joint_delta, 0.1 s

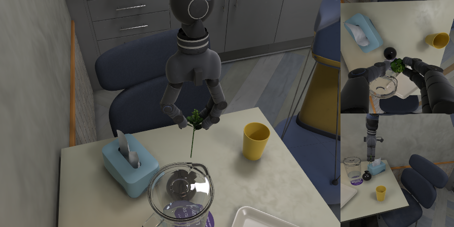R joints -47 147 44 84 -69 36 5, 882 -345 248, 6 6 -100, -64 77 0, 29, tips 0 -28 176, 15 23 178, -15 24 178. Torso joints 493. Camera 1302 -130 716, -60 -40 -69, -52 86 -5

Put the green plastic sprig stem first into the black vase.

R486499513485487499482485t500505499i500498500m500495499
